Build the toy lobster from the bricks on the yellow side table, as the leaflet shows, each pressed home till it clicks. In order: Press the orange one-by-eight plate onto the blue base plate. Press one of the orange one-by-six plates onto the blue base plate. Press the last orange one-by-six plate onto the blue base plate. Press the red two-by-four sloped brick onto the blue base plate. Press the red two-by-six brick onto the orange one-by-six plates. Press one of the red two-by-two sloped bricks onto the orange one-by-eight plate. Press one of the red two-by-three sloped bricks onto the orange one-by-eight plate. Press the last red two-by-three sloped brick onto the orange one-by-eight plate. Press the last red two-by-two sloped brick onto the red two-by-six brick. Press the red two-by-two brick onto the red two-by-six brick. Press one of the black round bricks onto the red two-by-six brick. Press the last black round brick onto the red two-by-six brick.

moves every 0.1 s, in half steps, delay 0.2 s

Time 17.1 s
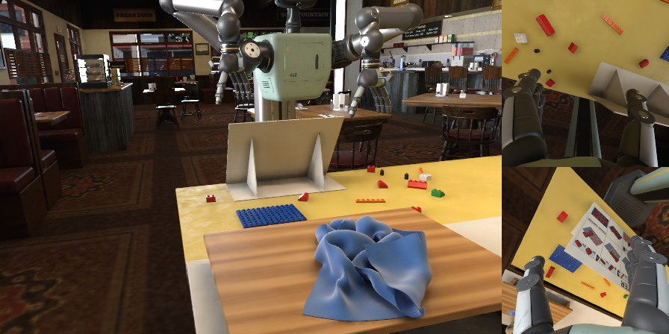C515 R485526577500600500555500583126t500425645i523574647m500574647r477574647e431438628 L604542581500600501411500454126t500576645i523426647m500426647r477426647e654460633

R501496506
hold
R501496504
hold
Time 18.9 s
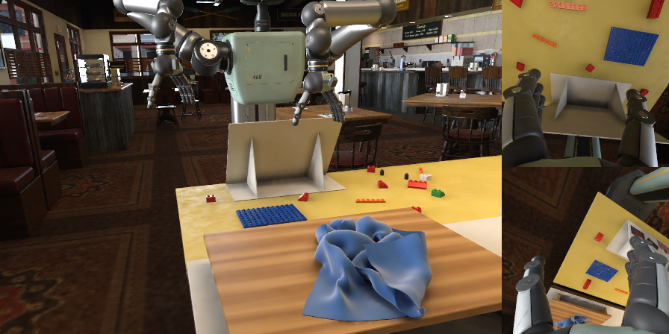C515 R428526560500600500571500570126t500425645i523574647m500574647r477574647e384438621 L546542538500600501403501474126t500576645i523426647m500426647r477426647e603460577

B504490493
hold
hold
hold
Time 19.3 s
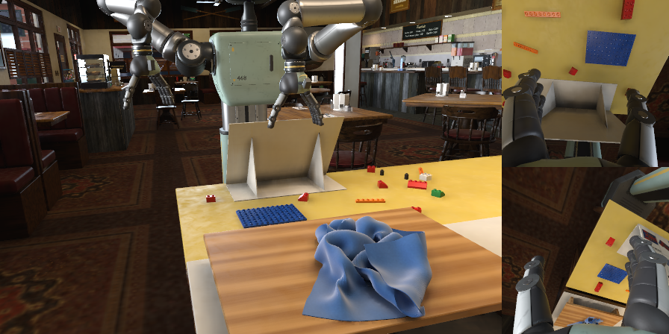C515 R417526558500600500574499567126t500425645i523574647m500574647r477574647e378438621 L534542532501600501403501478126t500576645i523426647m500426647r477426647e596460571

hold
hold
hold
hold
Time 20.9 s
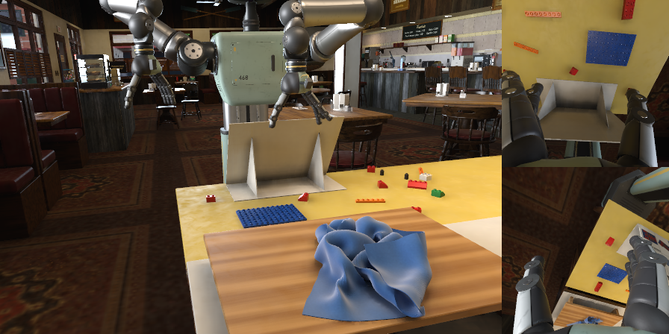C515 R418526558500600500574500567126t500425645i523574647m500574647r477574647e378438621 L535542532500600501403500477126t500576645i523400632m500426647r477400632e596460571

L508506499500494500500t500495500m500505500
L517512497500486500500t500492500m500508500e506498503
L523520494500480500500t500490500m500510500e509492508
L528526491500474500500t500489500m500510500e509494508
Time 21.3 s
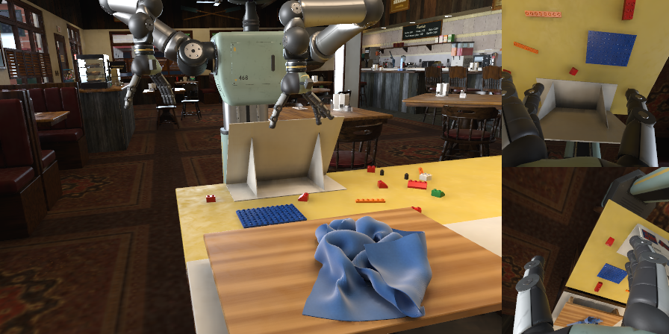C515 R418526558500600500574500567126t500425645i523574647m500574647r477574647e378438621 L536543532500600501403500474125t500573645i523398629m500430647r477398629e596460571

L532528490500470500500t500491500m500511500e509496506
L533528488498470500500t500493500m500511500e509494506
L533530488498470500500t500494500m500511500e507496505
L530530489500472500500t500494500m500511500e505498505
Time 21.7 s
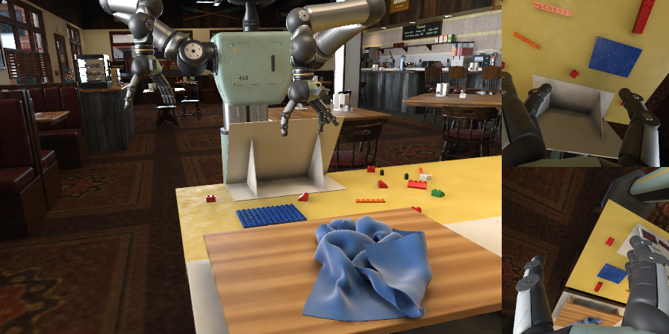C515 R418526558500600500574500567126t500425645i523574647m500574647r477574647e378438621 L542549529500600501411501455101t500561646i523397629m500442647r477397629e598459572

L528528489500472502500t500493499m500511496e504498503
L528528489498472500500t500493499m500511492
L530528489498470500500t500492499m500511488
L530530489500470500500t500492499m500510487
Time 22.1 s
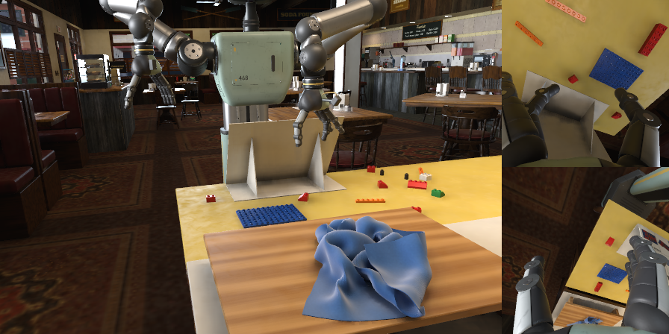C515 R418526558500600500574500567126t500425645i523574647m500574647r477574647e378438621 L548556526500600501422501437081t500554645i523397629m500456645r477397629e600459573

L530530489500470500500t500491496m500510491
L530530489498472500500t500490493m500510495
L530530489498472500500t500490490m500510498
L533528488500470500500t500490487m500506499
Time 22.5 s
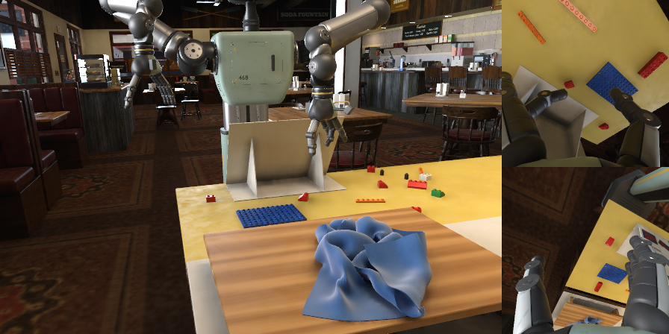C515 R418526558500600500574500567126t500425645i523574647m500574647r477574647e378438621 L554562523500600501439501421058t500545643i523397629m500469632r477397629e603465573

L533530488500470500500t500490490m500504500
L531530487498472500500t500491493
L530532489500470500500t500493497
L530528489500470500500t500494500
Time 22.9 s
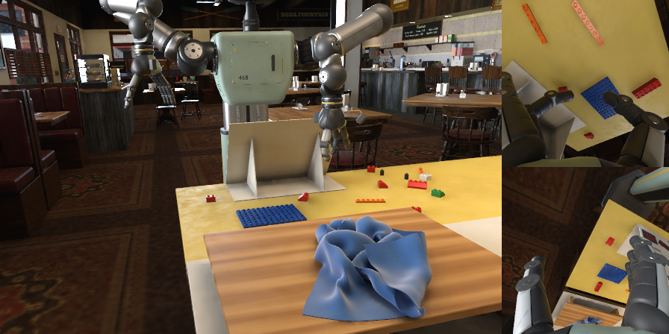C515 R418526558500600500574500567126t500425645i523574647m500574647r477574647e378438621 L561569520500600501457500410038t500532630i523397629m500477631r477397629e605470572

L530530491500470500500t500501502m500503499
L530530491498472500500t500496501m500501500
L532530490498472500500t500497500
L531530487498472500500m500499500
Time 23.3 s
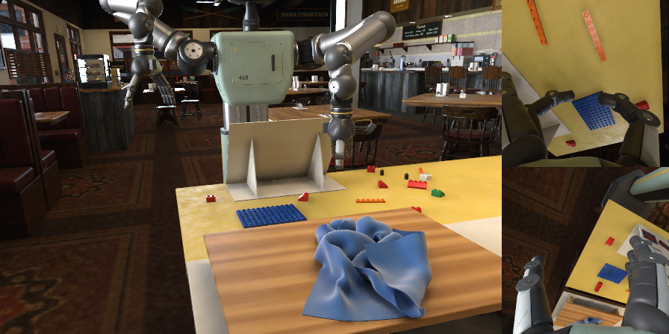C515 R418526558500600500574500567126t500425645i523574647m500574647r477574647e378438621 L567576517500600501479501402031t500528629i523397629m500478630r477397629e607476572

L529530487500472500500
L530530489500472500500
L532528490498470500500
L535528488498470500500
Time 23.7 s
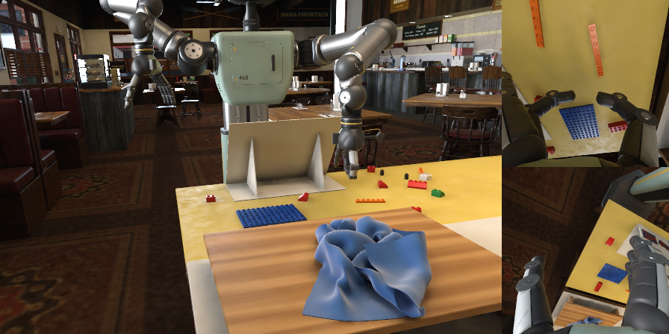C515 R418526558500600500574500567126t500425645i523574647m500574647r477574647e378438621 L574583514500600501500501400029t500525629i523397629m500478630r477397629e608481572

L530526489500474500500
L524522490500478500500
L518516493498482500500
L513512496498488500500
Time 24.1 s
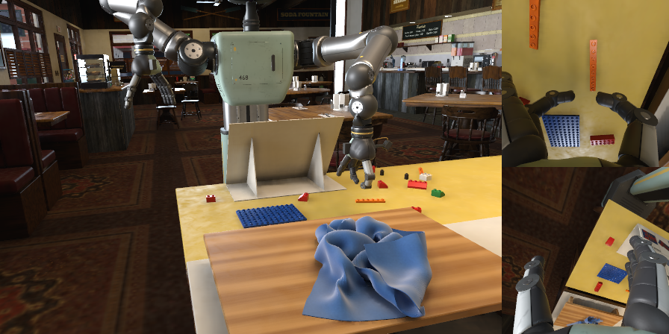C515 R418526558500600500574500567126t500425645i523574647m500574647r477574647e378438621 L580589511500600501521501402029t500524629i523397629m500478630r477397629e609486571

L506506499500494500500
hold
hold
hold
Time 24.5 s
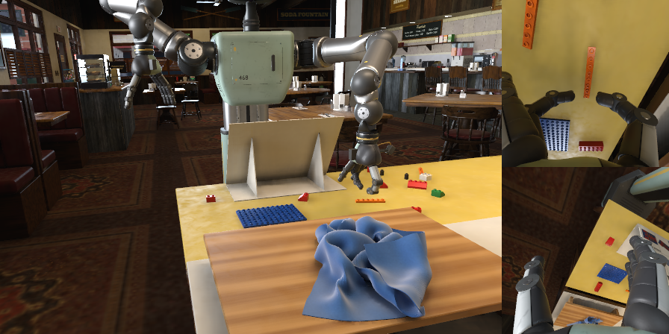C515 R418526558500600500574500567126t500425645i523574647m500574647r477574647e378438621 L582592510500600500529500404029t500524629i523397629m500478630r477397629e609488571

hold
hold
L501496504
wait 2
L502498502
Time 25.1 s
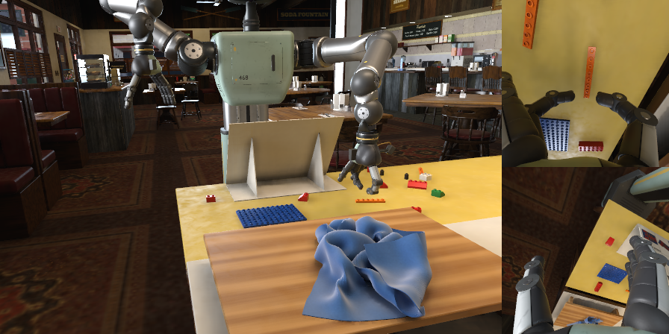C515 R418526558500600500574500567126t500425645i523574647m500574647r477574647e378438621 L582592510500600500528500404029t500524629i523397629m500478630r477397629e609488572

hold
L502500502
L500508500
L500518498
L500530498
L501540496
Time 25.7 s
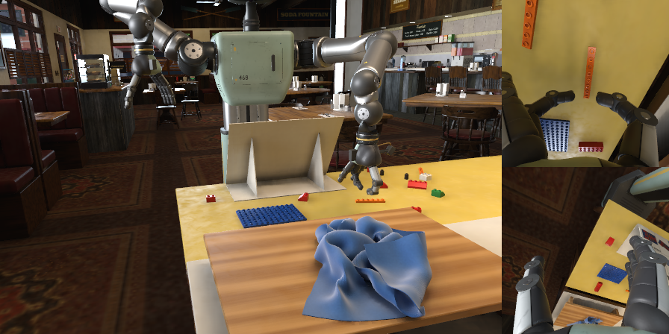C515 R418526558500600500574500567126t500425645i523574647m500574647r477574647e378438621 L582594510500600500529500404029t500524629i523397629m500478630r477397629e608489571

L499544496
L498542498
L500540500
L502536502
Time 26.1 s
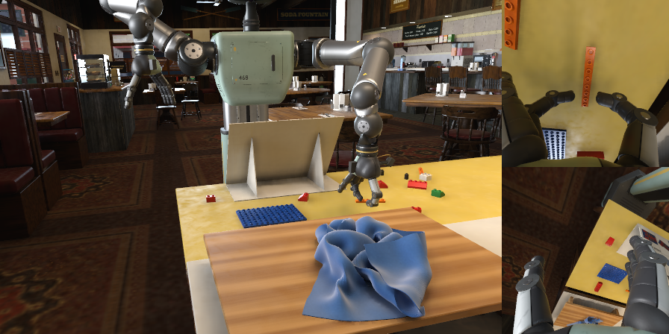C515 R418526558500600500574500567126t500425645i523574647m500574647r477574647e378438621 L582603509500600501529501404029t500524629i523397629m500478630r477397629e605495569

L502526502
L504518503
L502508502
hold
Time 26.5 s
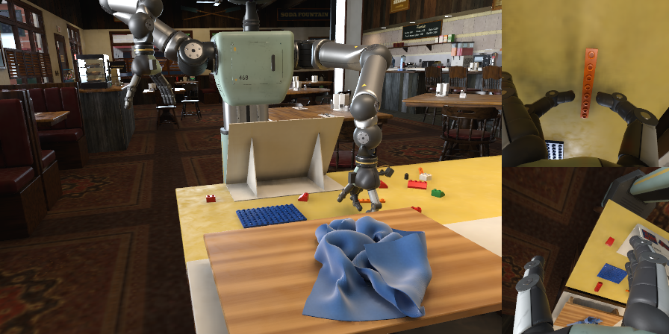C515 R418526558500600500574500567126t500425645i523574647m500574647r477574647e378438621 L582609509500600500529500404029t500524629i523397629m500478630r477397629e604499569

hold
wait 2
L502500502
L502502502
L500504502
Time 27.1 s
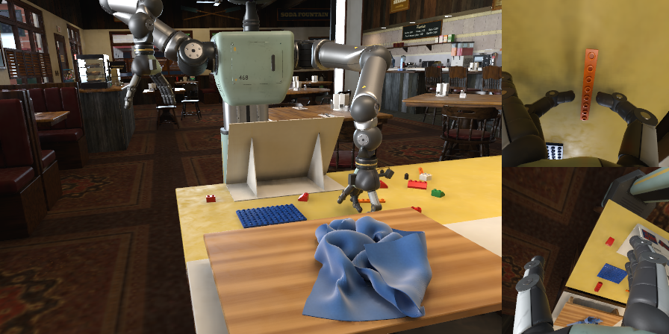C515 R418526558500600500574500567126t500425645i523574647m500574647r477574647e378438621 L582610509500600500529500404029t500524629i523397629m500478630r477397629e604499569

L500504500
hold
L502502502
L502502502
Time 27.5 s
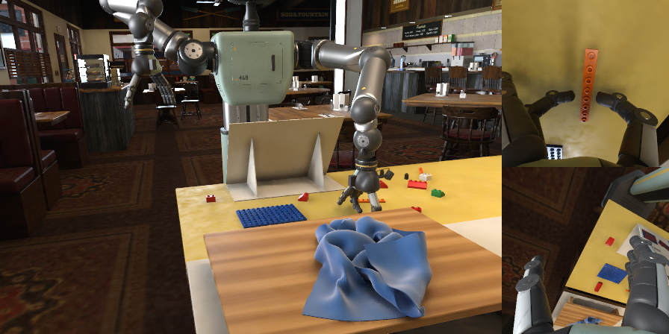C515 R418526558500600500574500567126t500425645i523574647m500574647r477574647e378438621 L582611509500600500529500404029t500524629i523397629m500478630r477397629e603500568

L500502502
L500502502
L500502502
L502502502
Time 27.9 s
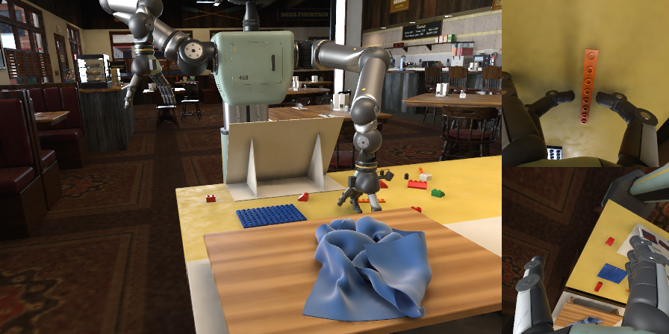C515 R418526558500600500574500567126t500425645i523574647m500574647r477574647e378438621 L582612509500600500529500404029t500524629i523397629m500478630r477397629e603501568

L502502502
L502502502
L502502502
L502502502
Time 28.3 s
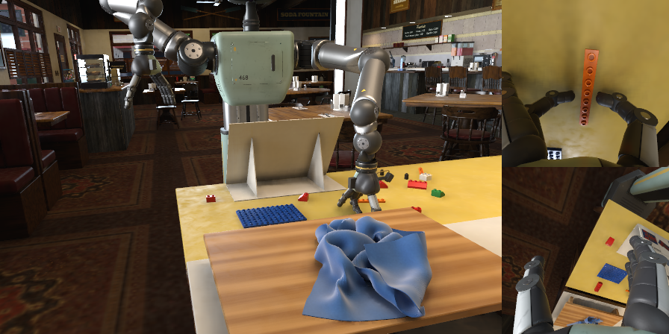C515 R418526558500600500574500567126t500425645i523574647m500574647r477574647e378438621 L582613508500600500529500404029t500524629i523397629m500478630r477397629e603501568

L501502504
hold
L502498502
hold
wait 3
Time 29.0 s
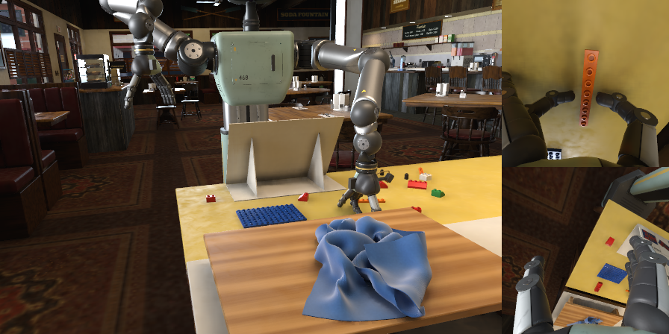C515 R418526558500600500574500567126t500425645i523574647m500574647r477574647e378438621 L582613508500600500529500404028t500524629i523397629m500478630r477397629e603501568

hold
L498498500
L496496497
L496496499
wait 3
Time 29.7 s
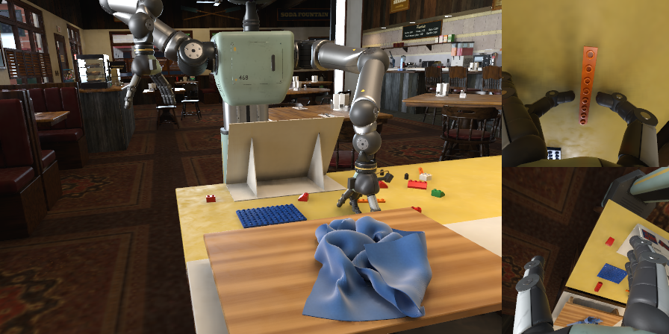C515 R418526558500600500574500567126t500425645i523574647m500574647r477574647e378438621 L581612508500600500528500404028t500524629i523397629m500478630r477397629e602501568

Lt500498500m500503500
Lt500496500m500505500
hold
Lt500496500m500505500
Lt500497500m500505500
Lt500497500
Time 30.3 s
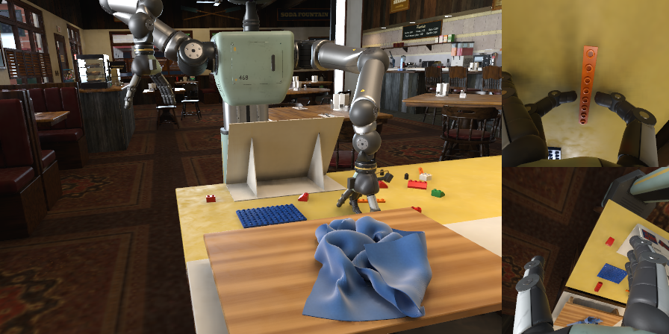C515 R418526558500600500574500567126t500425645i523574647m500574647r477574647e378438621 L581612508500600500528500404021t500521629i523397629m500482630r477397629e602501568

Lt500497500m500505501
Lt500496500m500505501
Lt500496499m500505500
Lt500498500m500501500
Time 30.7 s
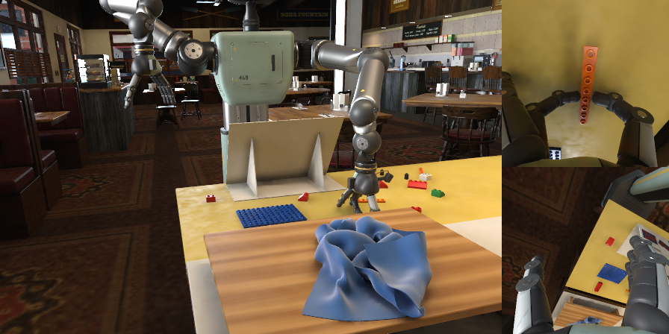C515 R418526558500600500574500567126t500425645i523574647m500574647r477574647e378438621 L581612508500600500529500404014t500518629i523397629m500487631r477397629e602501568

L502500502t500499499i500501501m500503498r500501501
Lt500498498i500505504m500505496r500505504
Li500506505r500506505
Lt500497498i500506505m500506497r500506505
Li500506505r500506505
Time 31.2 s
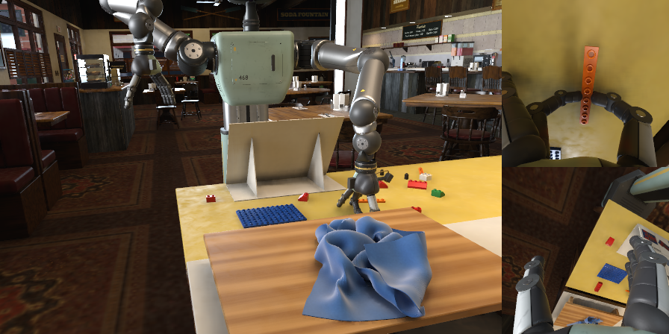C515 R418526558500600500574500567126t500425645i523574647m500574647r477574647e378438621 L582612508500600500529500404010t500517629i523400631m500489630r477400631e602501568

L502498502i500506505r500506505
L502494502i500506504m500505498r500506504
L502490502i500504503r500504503
L502488500t500496498i500503502m500506497r500503502
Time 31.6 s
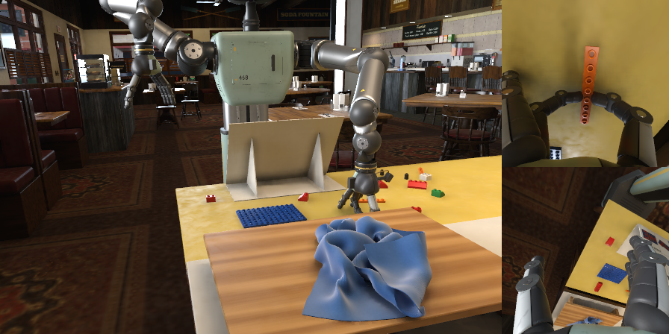C515 R418526558500600500574500567126t500425645i523574647m500574647r477574647e378438621 L582612508500600501529501404009t500517629i523405636m500489630r477405635e602501568

L502484500t500495498i500505503m500507497r500506504
L500484502
L499484504t500494497i500507504m500508496r500507504
L501484504i500507504m500509495r500506503
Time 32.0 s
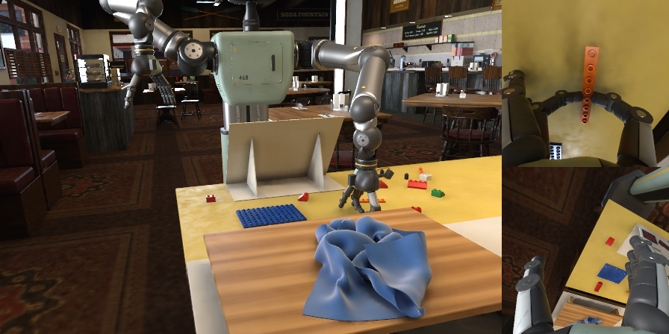C515 R418526558500600500574500567126t500425645i523574647m500574647r477574647e378438621 L582609508500600500528500404009t500517629i523411639m500490631r477411639e603499568

L502484502i500507504r500505503
L500486502i500506503r500506503
L502488502
L502490502i500504502
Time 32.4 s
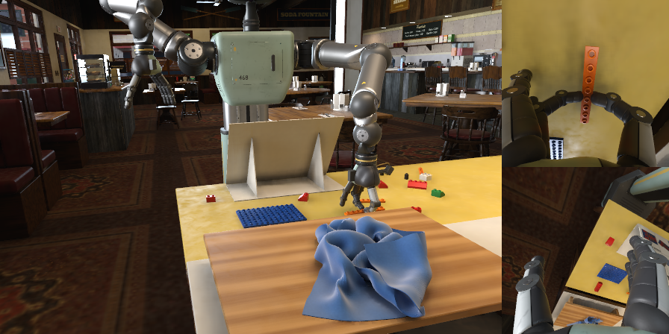C515 R418526558500600500574500567126t500425645i523574647m500574647r477574647e378438621 L582606508500600500528500404009t500517629i523418643m500490631r477417643e604497569

Lr500503501
hold
hold
Li500494497r500494497
Li500494497r500494497
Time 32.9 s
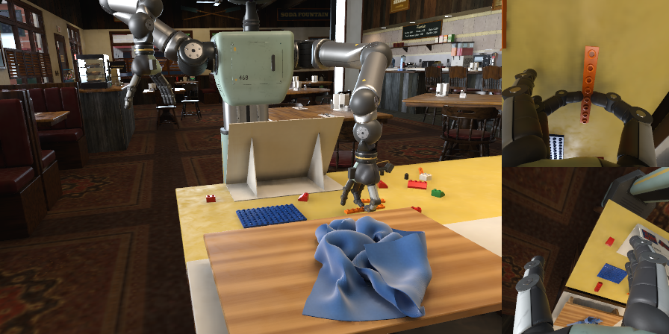C515 R418526558500600500574500567126t500425645i523574647m500574647r477574647e378438621 L582605508500600500529500404009t500517629i523422645m500490631r477422645e604497569

Li500494497r500494497
Li500494497r500494497
Li500494497r500494497
Li500494497r500494497
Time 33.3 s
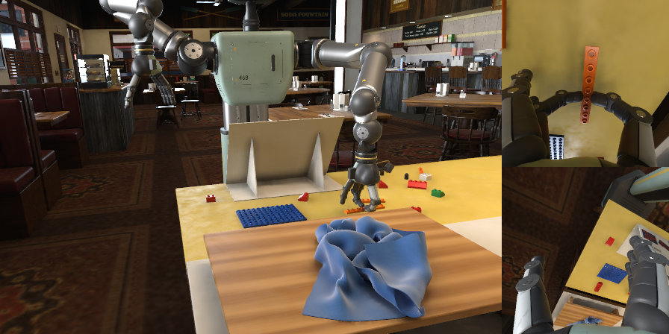C515 R418526558500600500574500567126t500425645i523574647m500574647r477574647e378438621 L582605508500600500529500404009t500517629i523415642m500490631r477415642e604497569

Li500495496r500495497
Li500497498r500495496
hold
hold
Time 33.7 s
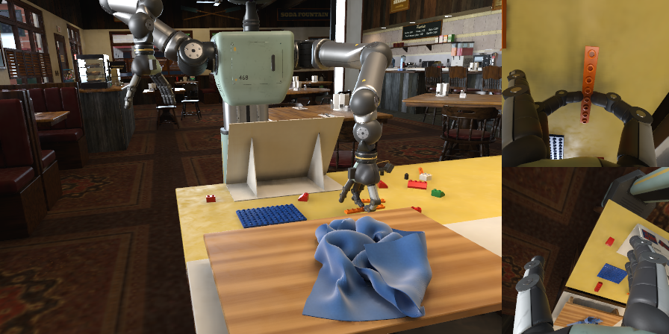C515 R418526558500600500574500567126t500425645i523574647m500574647r477574647e378438621 L582605508500600500529500404009t500517629i523410639m500490631r477409638e604497569

L491496502500508500500
L481496505500516500500
L470494507498522500500
L462494509498528502500
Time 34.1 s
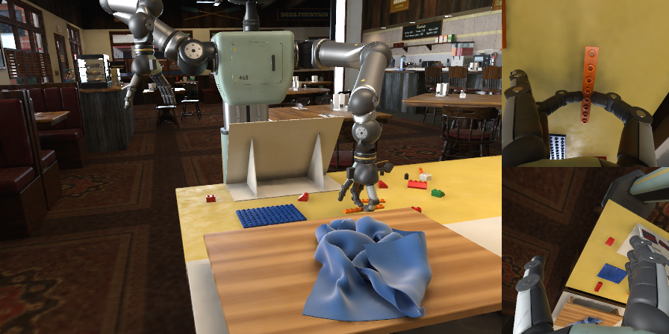C515 R418526558500600500574500567126t500425645i523574647m500574647r477574647e378438621 L580605508500600500523500403009t500517629i523409639m500490631r477407636e603496568

L460492509500530502500
L462492509500530500500
L462492509500530500500
L461494511500528500500
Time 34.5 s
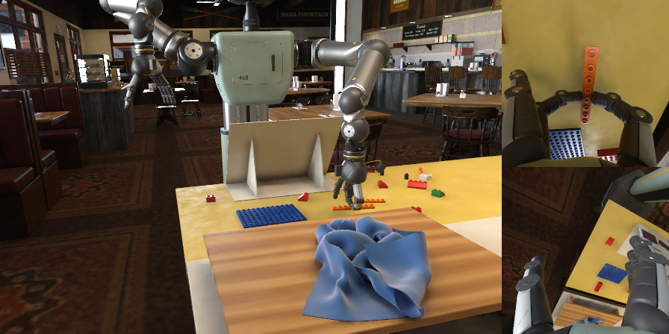C515 R418526558500600500574500567126t500425645i523574647m500574647r477574647e378438621 L571604510500600500501500400009t500517629i523409639m500490631r477406636e601494567

L459494511500530500500
L462494509500530500500
L462494509500530500500
L462494509500530500500
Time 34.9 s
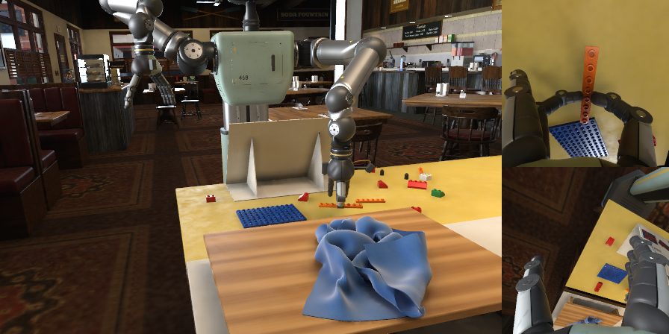C515 R418526558500600500574500567126t500425645i523574647m500574647r477574647e378438621 L562603511500600500479500402009t500517629i523409639m500490631r477406636e597493565

L462494509500530500500
L462494509500530500500
L462496507500528500500
L462498507500528502500
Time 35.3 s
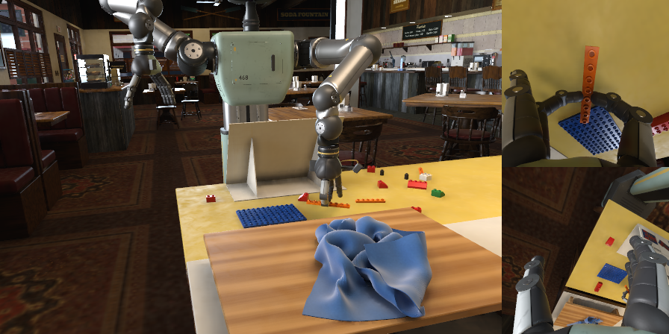C515 R418526558500600500574500567126t500425645i523574647m500574647r477574647e378438621 L554602513500600500457500410009t500517629i523409639m500490631r477406636e593491563

L462498509500530502500
L462500509500530500500
L462502509500530500500e465492489
L462502509500530500500
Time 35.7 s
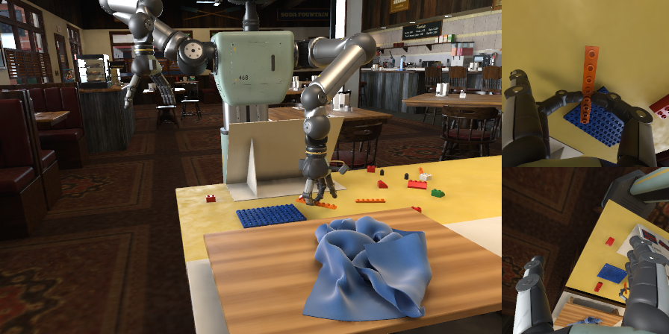C515 R418526558500600500574500567126t500425645i523574647m500574647r477574647e378438621 L545602514500600500438500422009t500517629i523409639m500490631r477406636e587490561

L464502510500528500500
L464504510500528500500
L464504508500530500500
L462502507500530500500
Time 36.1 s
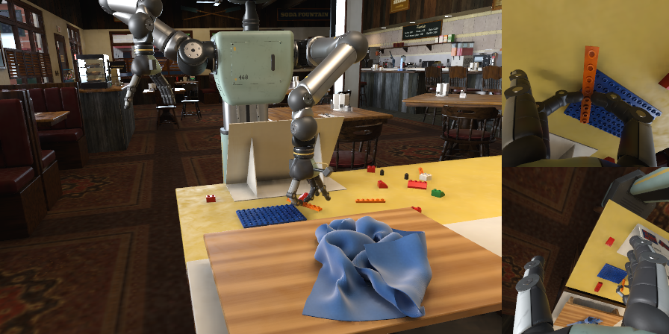C515 R418526558500600500574500567126t500425645i523574647m500574647r477574647e378438621 L536603516500600500422500437009t500517629i523409639m500490631r477406636e580489560

L462502507498528502500
L462502507498530502500
L462504509500530500500
L464504508500528500500
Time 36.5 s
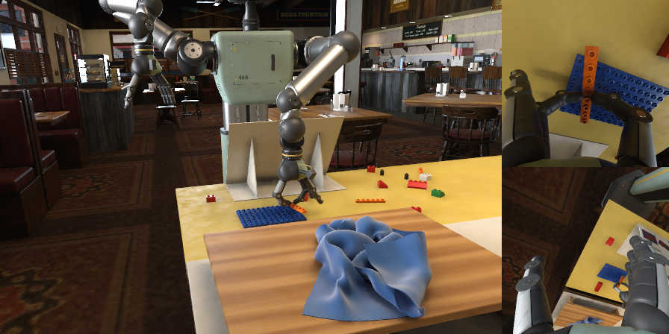C515 R418526558500600500574500567126t500425645i523574647m500574647r477574647e378438621 L528604517500600500410499457009t500517629i523409639m500490631r477406636e574488558

L466504508500526500500
L472504507500522500500
L483508505500514500500
L493512503
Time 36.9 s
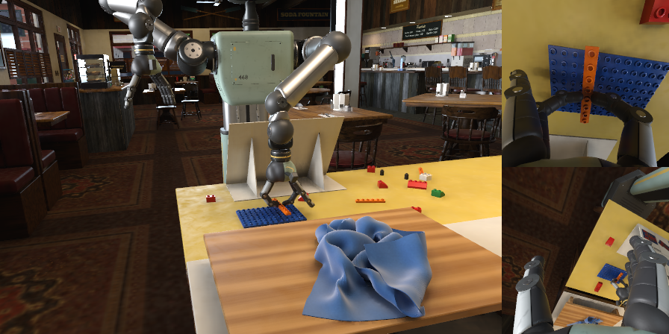C515 R418526558500600500574500567126t500425645i523574647m500574647r477574647e378438621 L520605518500600500403500475009t500517629i523409639m500490631r477406636e567489558

L500508502e498516500
L502502502
hold
hold
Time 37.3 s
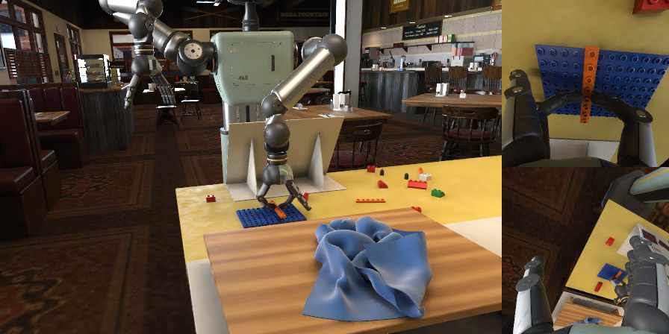C515 R418526558500600500574500567126t500425645i523574647m500574647r477574647e378438621 L519607518500600500403500477009t500517629i523409639m500490631r477406636e566491558

hold
L501502506500502502500
L502506509
L502508509498500502500
L502506509
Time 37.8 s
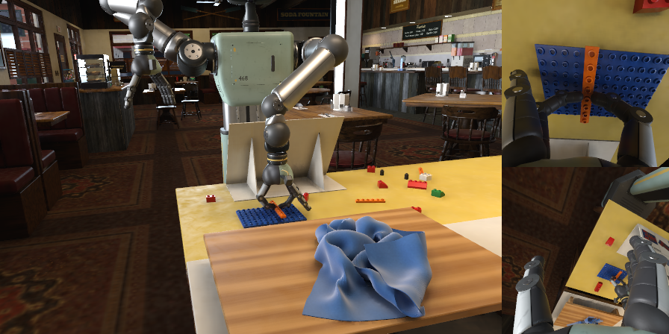C515 R418526558500600500574500567126t500425645i523574647m500574647r477574647e378438621 L519607519499600500402499478009t500517629i523409639m500490631r477406636e567491558

hold
L502500502
hold
hold
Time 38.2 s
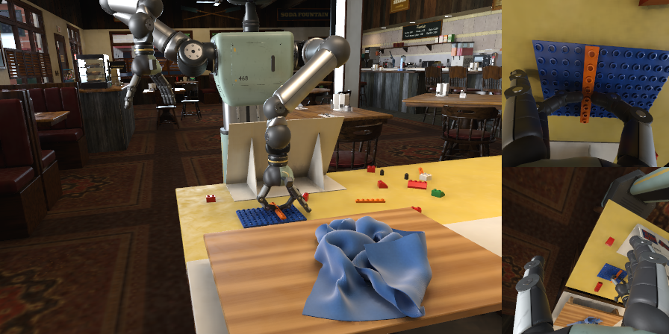C515 R418526558500600500574500567126t500425645i523574647m500574647r477574647e378438621 L519609520499600499402499478009t500517629i523409639m500490631r477406636e568492558

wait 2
L500500502
hold
L502500502
L502500502
L502502502
hold
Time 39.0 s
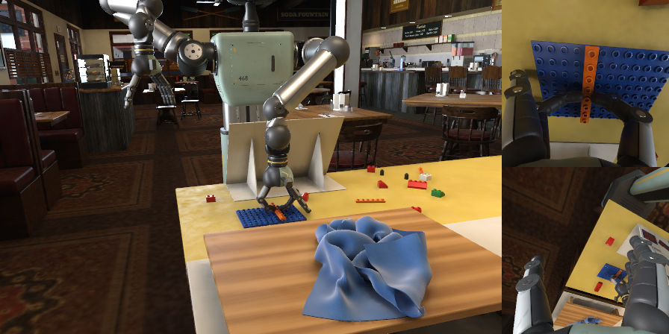C515 R418526558500600500574500567126t500425645i523574647m500574647r477574647e378438621 L519609520499600499402499478009t500517629i523409639m500490631r477406636e567492558

L502500502
L502502502
hold
L502498502
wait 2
